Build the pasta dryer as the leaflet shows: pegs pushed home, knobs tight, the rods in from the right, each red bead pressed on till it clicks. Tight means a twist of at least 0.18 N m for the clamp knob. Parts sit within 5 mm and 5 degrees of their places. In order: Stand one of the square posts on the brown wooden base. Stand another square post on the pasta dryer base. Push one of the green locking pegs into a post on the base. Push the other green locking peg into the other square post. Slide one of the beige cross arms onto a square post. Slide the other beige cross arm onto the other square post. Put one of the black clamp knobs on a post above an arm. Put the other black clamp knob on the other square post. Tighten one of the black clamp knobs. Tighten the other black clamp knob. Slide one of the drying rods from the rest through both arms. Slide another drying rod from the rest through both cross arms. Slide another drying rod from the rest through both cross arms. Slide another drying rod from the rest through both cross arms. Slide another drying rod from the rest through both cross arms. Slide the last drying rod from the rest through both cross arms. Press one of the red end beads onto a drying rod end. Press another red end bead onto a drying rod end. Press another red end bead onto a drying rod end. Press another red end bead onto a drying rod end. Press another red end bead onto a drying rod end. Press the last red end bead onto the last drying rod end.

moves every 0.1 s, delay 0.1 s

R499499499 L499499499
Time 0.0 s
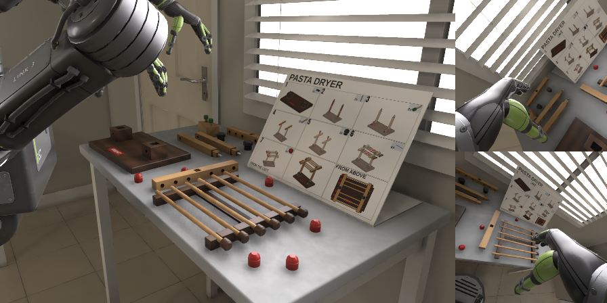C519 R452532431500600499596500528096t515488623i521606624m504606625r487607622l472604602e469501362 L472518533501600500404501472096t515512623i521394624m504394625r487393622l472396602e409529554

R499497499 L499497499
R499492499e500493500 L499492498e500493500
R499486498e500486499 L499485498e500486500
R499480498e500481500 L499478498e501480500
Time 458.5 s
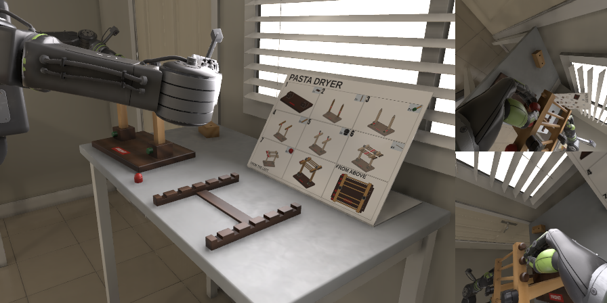C519 R471536518433500574564551558000t515546623i523551626m505548624r490543556l478542551e485526391 L418536578568500427463414465013t515467624i523439625m507440625r490457556l478458551e314516557

L500498498
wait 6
R500499499
hold
hold
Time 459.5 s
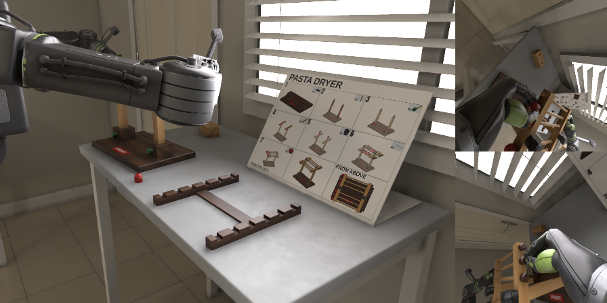C519 R471536518433500574564551558000t515546623i523551626m505548624r490543556l478542551e485526391 L418536578568500427463414465013t515467624i523439625m507440625r490457556l478458551e314516557

hold
R498499499 L500499498
R497499501 L501499498
R497499502e501496505 L501499497
R497499502 L501498496
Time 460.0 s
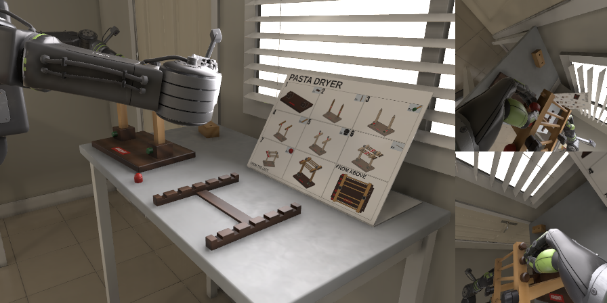C519 R470537519433500574564551558000t515546623i523551626m505548624r490543556l478542551e485525392 L419536578568500427463414465013t515467624i523439625m507440625r490457556l478458551e314516557

R498498501 L501498496
R498499500 L502499497
R498499500 L502499496
L503498494
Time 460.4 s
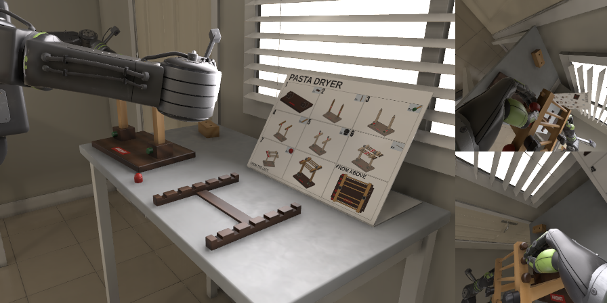C519 R470536520433500574564551558000t515546623i523551626m505549624r490543556l478542551e485524393 L419536577568500427464414465013t515468624i523439625m507440625r490457556l478458551e314516557

R497499500 L503498494500500500500
hold
Lt502484494m499509496
hold
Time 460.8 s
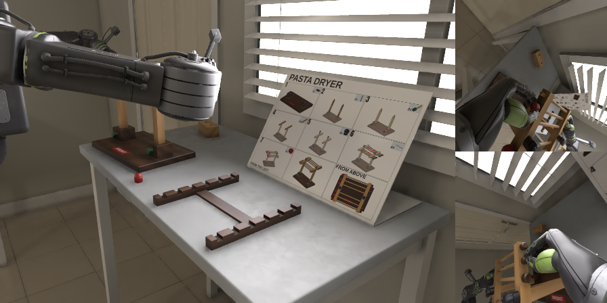C519 R470536520433500574564551558000t515547623i523551626m505549624r490543556l478542551e485524393 L419536577569501427464414465013t515468624i523439625m507440625r490457556l478458551e314516557

Lt502483494
hold
R497499500
R498499498 L501499496
R501499496 L500499497
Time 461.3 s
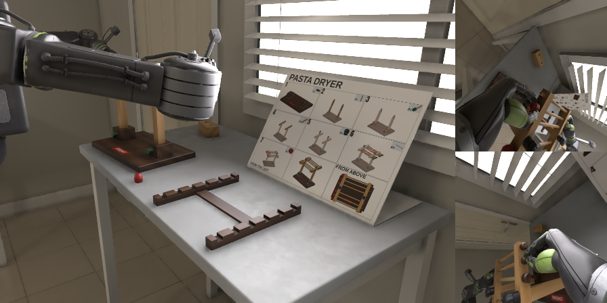C519 R470536520433500574564551558000t515547623i523551626m505549624r490543556l478542551e485524393 L420536577569501427464414465013t515468623i523439625m506441625r490457556l478458551e314516557

R505499492
R509499488
R508498488
R506499490
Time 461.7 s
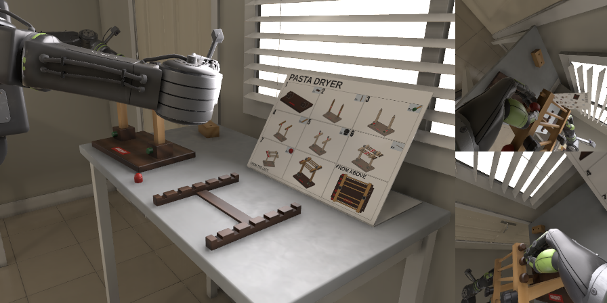C519 R472536517433500574564551558000t515546623i523551626m505549624r490543556l478542551e484526389 L420536577569500427464414465013t515468624i523439625m506441625r490457556l478458551e314516557

R503499494
L499499499
hold
hold
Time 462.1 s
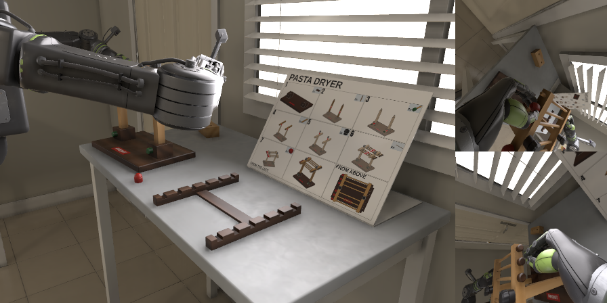C519 R474536515433500574564551558000t515546623i523551626m505549624r490543556l478542551e484526388 L419536577568500427464414465013t515468624i523439625m506441625r490457556l478458551e314516557

hold
L499498499
L498498500t500483495m500508497
hold
hold
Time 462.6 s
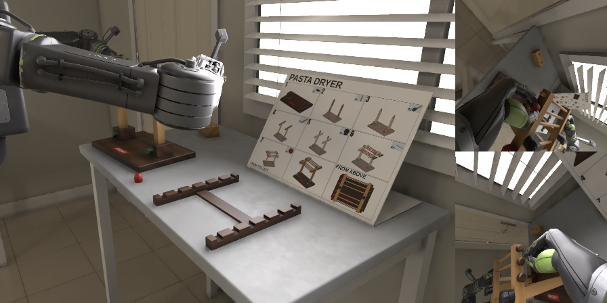C519 R474536515433500574564551558000t515546623i523551626m505549624r490543556l478542551e484526388 L419536577568500427464414465013t515468624i523439625m506441625r490457556l478458551e314516557

hold
hold
L499499500
L498499500
Lt501485495m500508496
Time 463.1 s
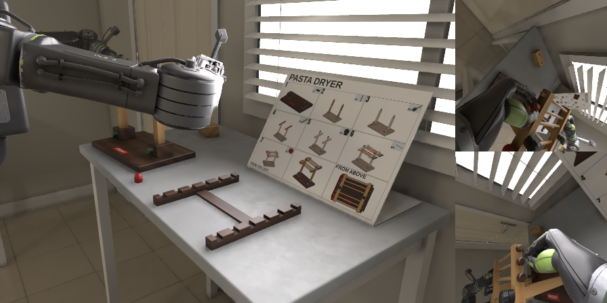C519 R474536515433500574564551558000t515546623i523551626m505549624r490543556l478542551e484526388 L419536577568500427464414465013t515468624i523439625m506441625r490457556l478458551e314516557

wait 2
L499498499t500492498i499504499m500504499
Lt500499500i500499500m500500501
Lt500502500i500498500m500498500
L499498500t500504500i500496500m500496500
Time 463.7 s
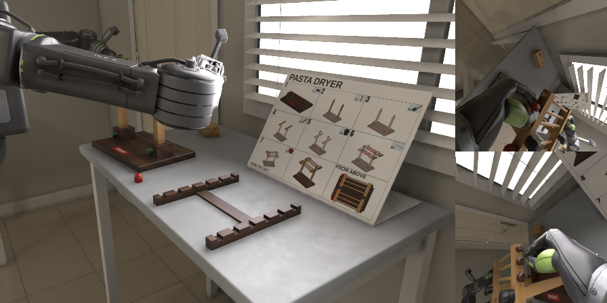C519 R474536515433500574564551558000t515546623i523551626m505549624r490543556l478542551e484526388 L418536578568500427464414465015t515469624i524438625m506440626r490457556l478458551e314516557

L493498505t500508500i500493500m500490499r500501502l500501501
L488494509502500501500i500493500r500503503l501503503
L487479503507502503500t500503500i500496500m500495500r500502506l501502505
L490461494513505506500i500499500r500501504
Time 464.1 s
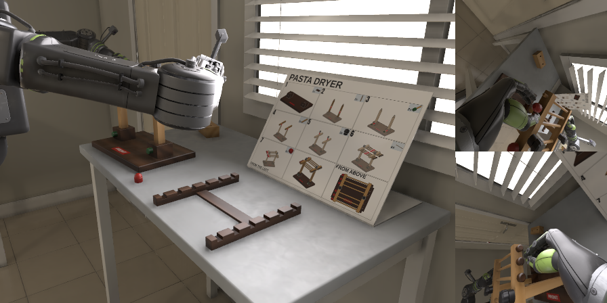C519 R474536515433500574564551558000t515546623i523551626m505549624r490543556l478542551e484526388 L415535581568503427465414463031t515476624i523430625m506430625r490459558l478461553e313515557

L494451484516506508500
L499448478518506508500r500500502l500500502
L505450474519507508500
L511453471519507509500r500500502l500500502e527483508
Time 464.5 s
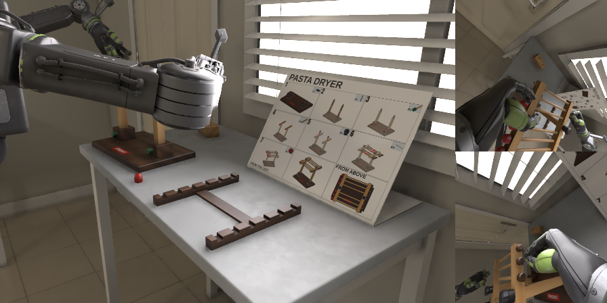C519 R474536515433500574564551558000t515546623i523551626m505549624r490543556l478542551e484526388 L413515574560529425470422446031t515476624i523430625m506430625r490460563l478461557e316510558

R500499499 L519459467519507509500r500500502
L526466463519507509500r500500502l501500502
L531474462518507508500r500500502
L531480465516506507500
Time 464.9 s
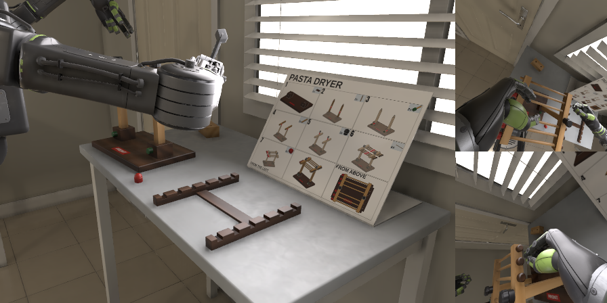C519 R474536515433500574564551558000t515546623i523551626m505549624r490543556l478542551e484526388 L421500560547557432474436428031t515476624i523430625m506430625r490460565l479461559e333501562

L524486473512505505500
L515491482508503503500
L507496491
L501498496501501500500
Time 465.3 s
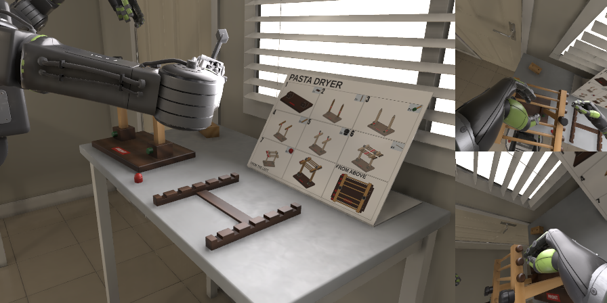C519 R474536515433500574564551558000t515546623i523551626m505549624r490543556l478542551e484526388 L431496550539570440473447420031t515476624i523430625m506430625r490460566l479461559e344495561

hold
L499499499500500500500
hold
B494494500
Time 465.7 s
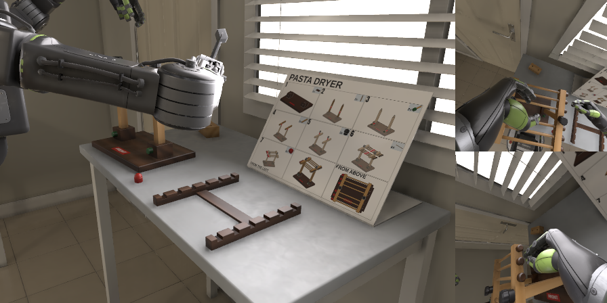C519 R474536515433500574564551558000t515546623i523551626m505549624r490543556l478542551e484526388 L430496550538571440473447420031t515476624i523430625m506430625r490460566l479461559e344495561

B484485500
B474474500
B466466499
B461461499
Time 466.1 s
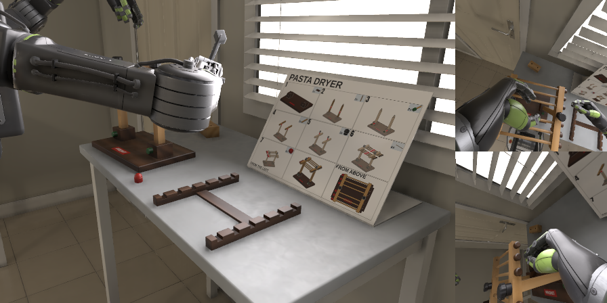C519 R472537505433500574564551558000t515546623i523551626m505549624r490543556l478542551e482526373 L429496540538570440473446420031t515476624i523430625m506430625r490460566l479461559e342495548

B459460499
B462462499
B468468499
B476476500
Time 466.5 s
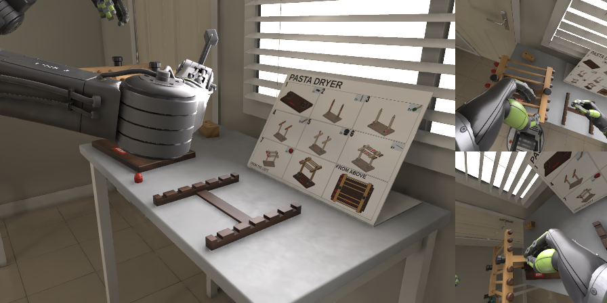C519 R468536479433499575564550558000t515546623i523551626m505549624r490543556l478542551e478526351 L425495514538571440473447420031t515476624i523430625m506430625r490460566l479461559e339495525

B486486500
hold
hold
hold
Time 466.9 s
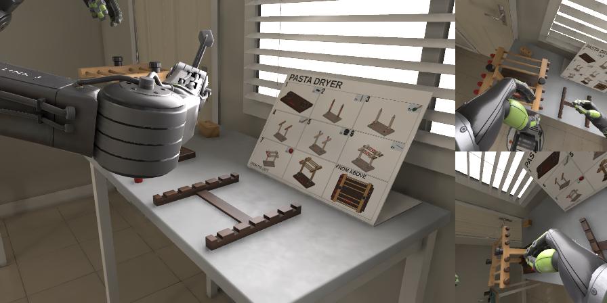C519 R467536472433500575564550558000t515546623i523551626m505549624r490543556l478542551e477526347 L424495507538571440473447420031t515476624i523430625m506430625r490460566l479461559e338496520

hold
hold
hold
hold
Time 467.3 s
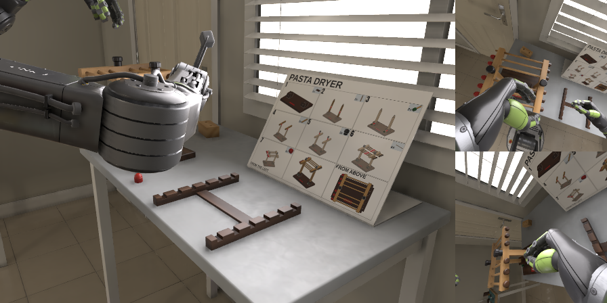C519 R467536473433500575564551558000t515546623i523551626m505549624r490543556l478542551e477526346 L424496508538570440473447420031t515476624i523430625m506430625r490460566l479461559e338495520

hold
hold
hold
L503505493503501501500t500504500i500497500m500497500
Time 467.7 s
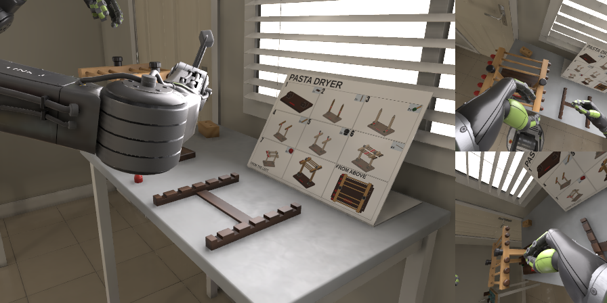C519 R467536473433500575564551558000t515546623i523551626m505549624r490543556l478542551e477526346 L424496508538570440473447420031t515476624i523430625m506430625r490460566l479461559e338495520

L508511486506502503500
L514520478509503504500
L518527473512504505500
L520531469513505506500
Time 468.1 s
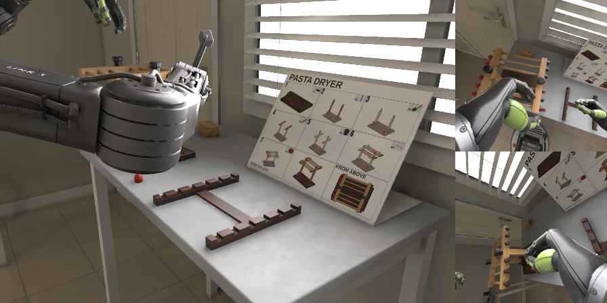C519 R467536473433500575564551558000t515546623i523551626m505549624r490543556l478542551e477526346 L429503502533578447472454416037t514480624i524427625m506427626r490460566l479461559e344496520

L520533467513504506500
L518535466513504506500
L517534466512504505500
L516534465511504505500e533502491
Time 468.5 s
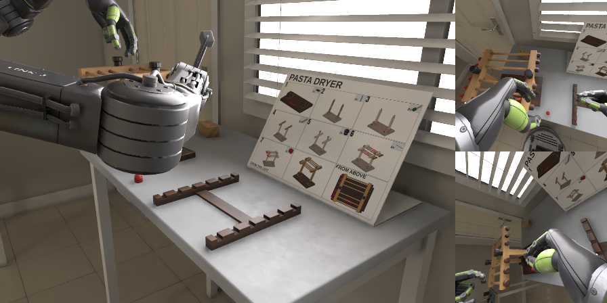C519 R468536473433500575564551558000t515546623i523551626m505549624r490543556l478542551e477526346 L437519489522590462470469410038t514480624i524427625m506427626r490460566l479461559e357497517

L515535466510504504500e533502489
L513538470510504504500
L511542474510503505500
L507545480510503504500
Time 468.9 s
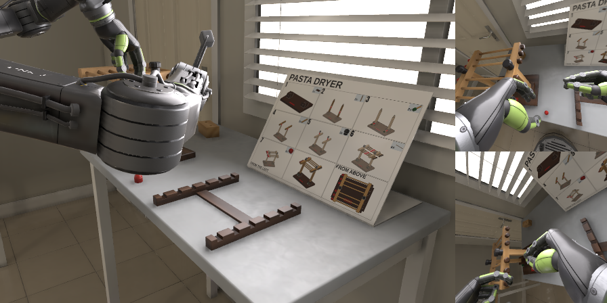C519 R468536473433500575564551558000t515546623i523551626m505549624r490543556l478542551e477526346 L443536476513596475466481408038t514480624i524427625m506427626r490460566l479461559e372499512

L504547486509503504500
L501549493508503504500e515518493
L498549499508503503500e510519495
L495549505507503502500e505521498
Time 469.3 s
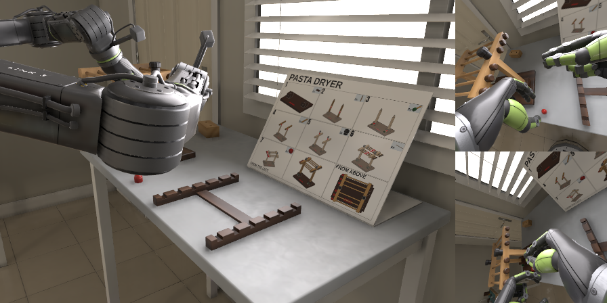C519 R468536473433500575564551558000t515546623i523551626m505549624r490543556l478542551e477526346 L445557472506599488463491407038t515480624i524427625m506427626r490460566l479461559e379507508

L493549508506502503500
L493545509506502503500
L494540507506502502500
L496531505504501501500
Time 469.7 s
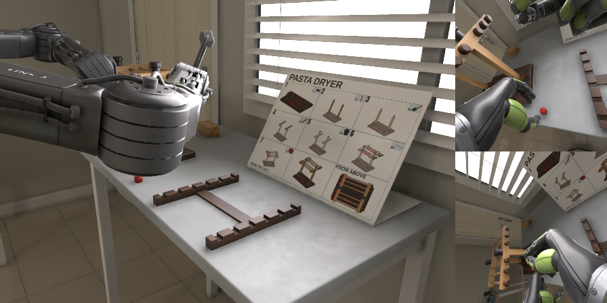C519 R468536473433500575564551558000t515546623i523551626m505549624r490543556l478542551e477527346 L443578476501600498460499408038t515480624i524427625m506427626r490460566l479461559e380517507

L497521504503501501500e501509498
L497509502e501501499
L498502500
hold
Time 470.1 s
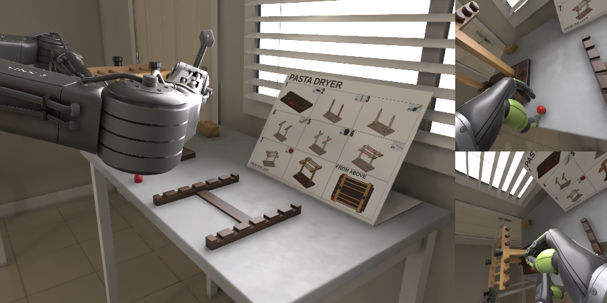C519 R468536473433500575564551558000t515546623i523551626m505549624r490543556l478542551e477526346 L442586477500600502459501409038t515480624i524427625m506427626r490460566l479461559e380519507

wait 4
L499499501
hold
L499499501
hold
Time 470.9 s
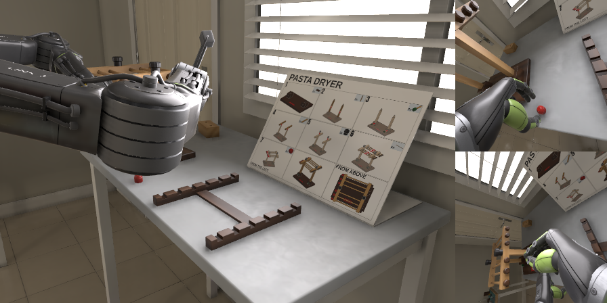C519 R468536473433500575564551558000t515546623i523551626m505549624r490543556l478542551e477526346 L442586478500600502459501409038t515480624i524427625m506427626r490460566l479461559e380519507

hold
L498505499
L498510499499500500500
L499514499
L499515500
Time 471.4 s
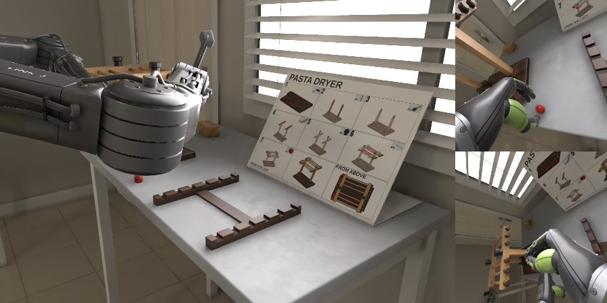C519 R468536473433500575564551558000t515546623i523551626m505549624r490543556l478542551e477526346 L442589477500600501459501409038t515480624i524427625m506427626r490460566l479461559e380522507

L499513499
L499510500
L499505500
hold
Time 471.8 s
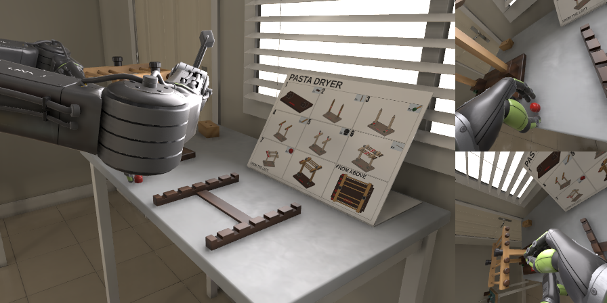C519 R468536473433500575564551558000t515546623i523551626m505549624r490543556l478542551e477526346 L442595477500600501459500409038t515480624i524427625m506427626r490460566l479461559e380524506

hold
Lt500493500i500506500m500506500
Lt500487500i500512500m500512500
Lt500488500i500512500m500513500
Lt501498499i500502499m500502499
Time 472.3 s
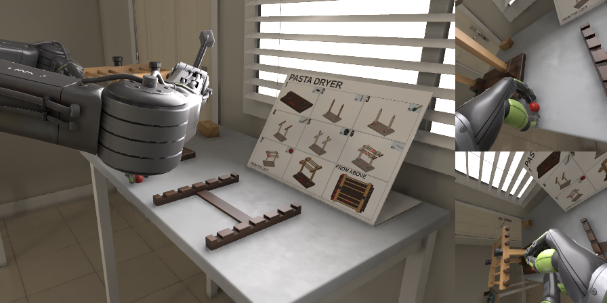C519 R468536473433500575564551558000t515546623i523551626m505549624r490543556l478542551e477526346 L442595477500600501459501409020t515471624i524436626m506436626r490460566l479461559e380524506

Lt501492498i499503499m500503498r500500498l500500499
Lt502484495i499506498m500506497r500500497l500500497
L499498500t502481494i499509497m499509496r500500497
L499489500t501484495i499510497r500500497l501499497
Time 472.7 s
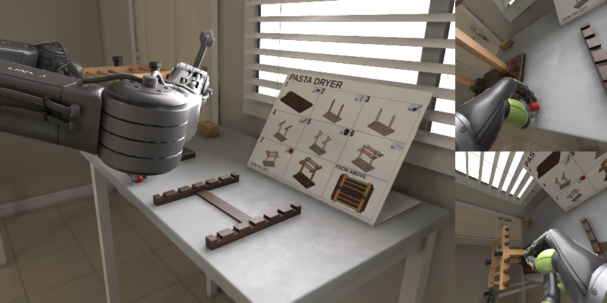C519 R468536473433500575564551558000t515546623i523551626m505549624r490543556l478542551e477526346 L442595477500600501459501409014t516467624i524438625m506438625r490460564l479461557e380524506

L498478500t501484495m500510497r500500497
L496468499499500499500m500509497r500500497l501499498e497481505
L493460498498499499500r500500497l500500498e494478507
L485454496496498498500e487476511
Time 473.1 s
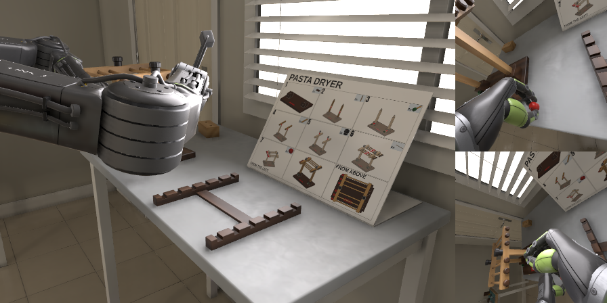C519 R468536473433500575564551558000t515546623i523551626m505549624r490543556l478542551e477526346 L441584477501600500459500409013t515467624i524439625m506439625r490460560l479460554e378517508

L478453495494498497500t501483494r500499497l500500498
L474452494493498497500
L473452493492497497500
L473452493492497497500r499499499l500499499e476475510
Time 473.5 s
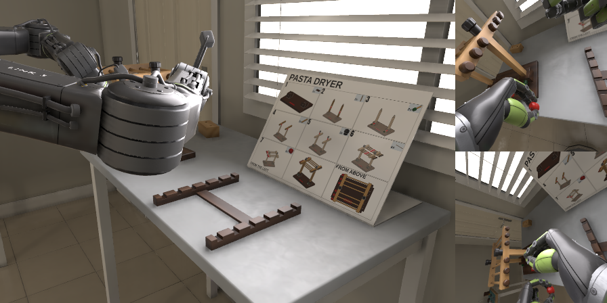C519 R468536473433500574564551558000t515546623i523551626m505549624r490543556l478542551e477526346 L432564474505599491462494408013t515467624i524439625m506439625r490459557l479460552e369509514

L473451494492498497500e473467509
L475450498491498497500e468468508
L479448503490497496500r500499499l500499499e465475507
L483449510489496496500e462485507
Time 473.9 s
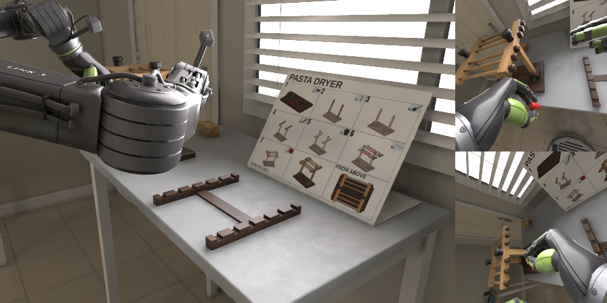C519 R468536473433500575564550558000t515546623i523551626m505549624r490543556l478542551e477526346 L422543472512597479465484408013t515467624i524439625m506439625r490458557l478459551e356496517

L487449517488496496500e462490505
L493452524488496495500e464495504
L498455530488496495500e469498503
L504459536488496495500e477499501
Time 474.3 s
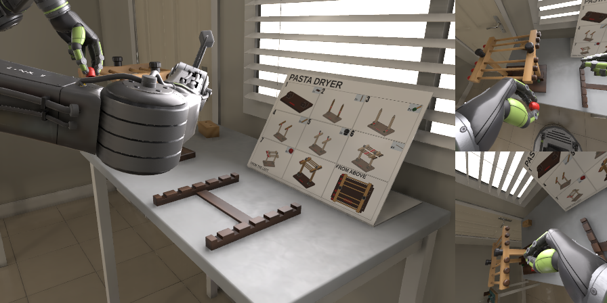C519 R467536473433500575564551558000t515546623i523551626m505549624r490543556l478542551e477526346 L418521480521591463469470410013t515467624i524439625m506439625r490457556l478458551e340493519

L509463539488496495500
L511467540488496495500
L512469541489496495500
L513471541490496495500
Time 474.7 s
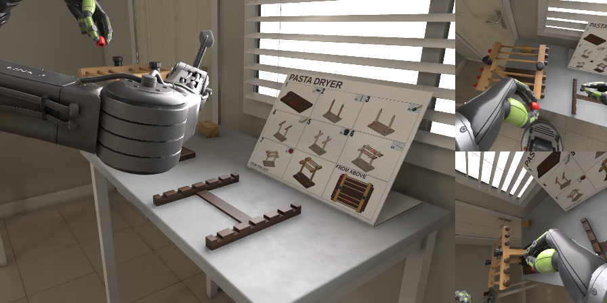C519 R467536473433500575564551558000t515546623i523551626m505549624r490543556l478542551e477526346 L422505497529581449471456415013t515467624i524439625m506439625r490457556l478458551e336493519

L512473537490497495500
L509479528493497496500
L505486517496498497500
L502492507
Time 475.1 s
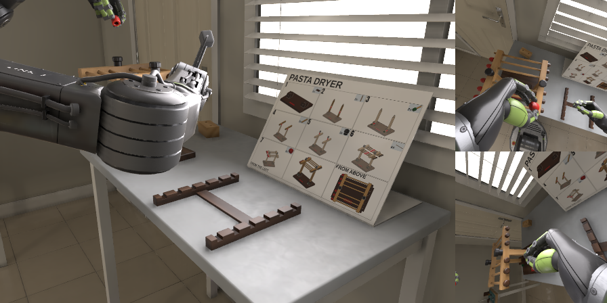C519 R467536473433500575564551558000t515546623i523551626m505549624r490543556l478542551e477526346 L427495511536571440472447420013t515467624i524439625m506439625r490457556l478458551e339492519

L500497501499499500500
L500499498500499500500
L500499498
hold
